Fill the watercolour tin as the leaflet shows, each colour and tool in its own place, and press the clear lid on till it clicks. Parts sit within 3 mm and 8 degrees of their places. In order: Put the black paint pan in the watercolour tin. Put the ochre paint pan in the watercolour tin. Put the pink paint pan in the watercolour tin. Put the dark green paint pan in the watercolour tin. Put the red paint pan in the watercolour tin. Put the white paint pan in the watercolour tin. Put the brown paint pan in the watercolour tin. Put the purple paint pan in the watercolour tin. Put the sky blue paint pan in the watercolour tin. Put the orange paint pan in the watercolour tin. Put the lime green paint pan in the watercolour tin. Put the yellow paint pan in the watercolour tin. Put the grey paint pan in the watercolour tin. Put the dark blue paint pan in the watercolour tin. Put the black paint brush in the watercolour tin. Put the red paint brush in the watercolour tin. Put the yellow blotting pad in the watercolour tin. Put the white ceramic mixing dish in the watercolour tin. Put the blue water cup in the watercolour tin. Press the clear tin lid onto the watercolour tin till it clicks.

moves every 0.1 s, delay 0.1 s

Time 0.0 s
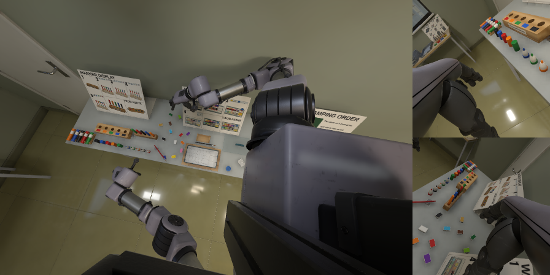C572 R469672349500600500402500519096t515488623i526605624m505606625r484606622l460602603e573611354 L389709265500600500598500481096t515512623i526395624m505394625r484394622l460398603e473632211

hold
Rm500498500
Rm500481499r501490501l500498501
Rm500456485r504458494l505476507
Rm500446462r505437467l511447495
Ri500499500m500461457r503451447l512441467
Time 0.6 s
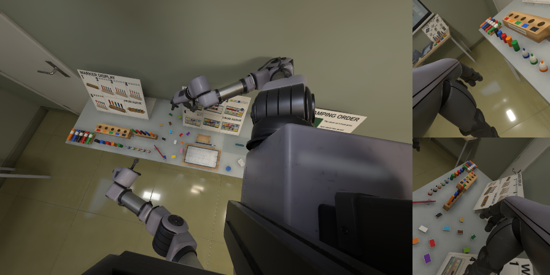C572 R469672349500600500402500519085t515488623i526605624m505570616r487575620l464585609e573611354 L389709265500600500598500481096t515512623i526395624m505394625r484394622l460398603e473632211

Rm500484470r501480455l507464454
Rm500496488r500498478l501491467
Ri500501500m500499494r500500493l499502486
Rm500500496l500501494
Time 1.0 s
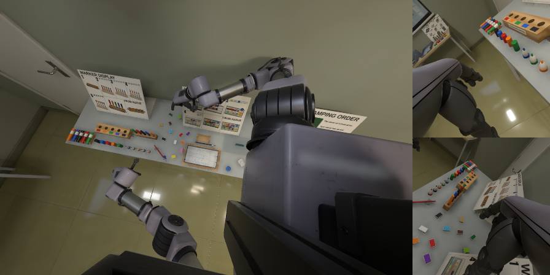C572 R469672349500600500402500519071t515488623i526604624m505544578r489540568l473537564e573611354 L389709265500600500598500481096t515512623i526395624m505394625r484394622l460398603e473632211

R500503500e500503500 L500503500e500503500
R500509500e500509500 L500509500e500509500
R500517500e500518499 L500517500e499516500
R500524500e501528495 L500524500e497518500
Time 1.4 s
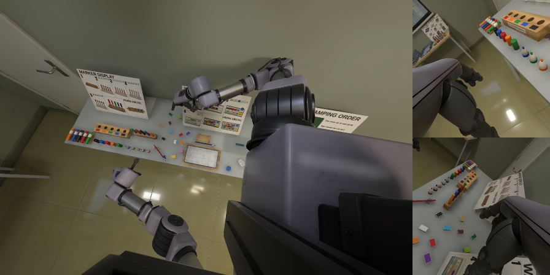C572 R472671349500600500402500519072t515488623i526605625m505544575r489540566l473538560e577610354 L392709266500600500598500481096t515512623i526395624m505394625r484394622l460398603e475630212

R500526500e501532492 L500526500e496518500
R500523499e501526496 L500522500e498519500
R500522500e500523499 L500521500e499520500
R500519500e500519501 L500520500e500521500
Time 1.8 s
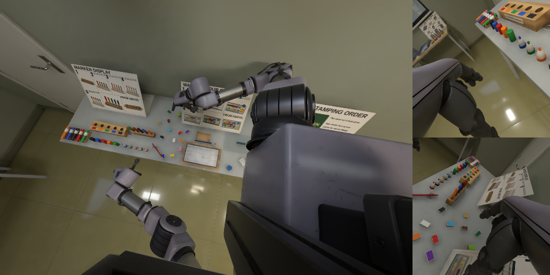C572 R466671346500600500402500519072t515488623i526605625m505544575r489540566l473538560e571611348 L386708262500600500598500481096t515512623i526395624m505394625r484394622l460398603e469627209

R500514500e498510508 L499515500e504523500
R500506500e498500510 Le505518500
hold
hold
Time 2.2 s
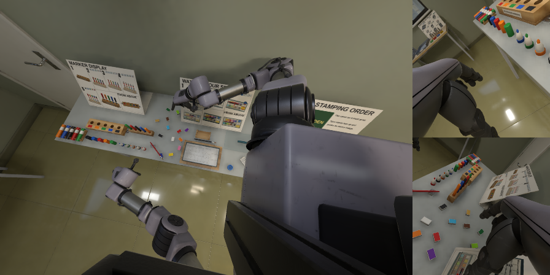C572 R469670347500600500402500519072t515488623i526605625m505544575r489540566l473538560e573609352 L389707263500600500598500481096t515512623i526395624m505394625r484394622l460398603e473629209

R500501500
hold
B500501500
B504507500
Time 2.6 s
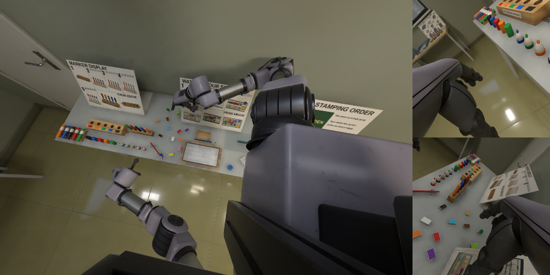C572 R469670347500600500402500519072t515488623i526605625m505544575r489540566l473538560e573609352 L389707263500600500598500481096t515512623i526395624m505394625r484394622l460398603e473629209

B511519499
B519532499
B525542498
L499500498 B528548498
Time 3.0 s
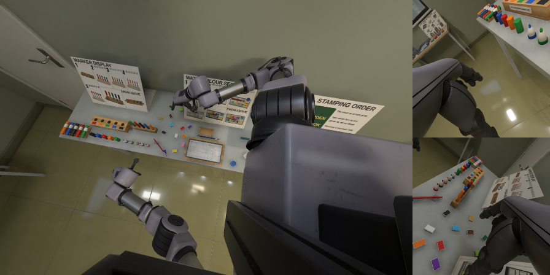C571 R465668349500600500402500519072t515488623i526605625m505544575r489540566l473538560e571607356 L384705266500600500598500481096t515512623i526395624m505394625r484394622l460398603e470627213

B529551498
B527547498
B524541498
B518530499
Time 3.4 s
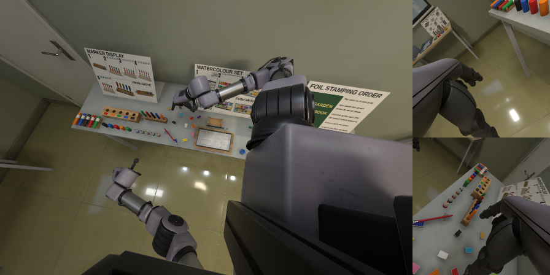C572 R466670347500600500402500519072t515488623i526605625m505544575r489540566l473538560e573609355 L386707264500600500598500481096t515512623i526395624m505394625r484394622l460398603e472629212

B511518499
hold
hold
hold
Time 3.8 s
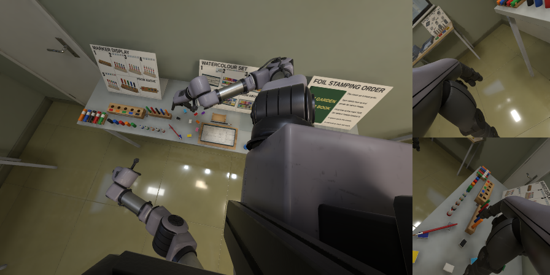C572 R465672346500600500402500519072t515488623i526605625m505544575r489540566l473538560e570611352 L386709263500600500598500481096t515512623i526395624m505394625r484394622l460398603e470631209

hold
hold
hold
R495512504500504500500t500501500i500499500
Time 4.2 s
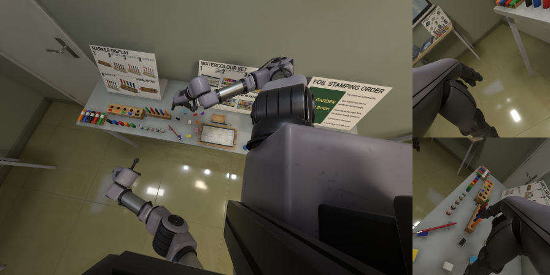C572 R465672346500600500402500519072t515488623i526605625m505544575r489540566l473538560e570611351 L386709262500600500598500481096t515512623i526395624m505394625r484394622l460398603e470631209

R489526507500508500500t500504501i500496501
R484538506500510500500t500507501i499493501
R481543509500512500500t500509501i499491501
R480544509501512500500t500510500i499490500
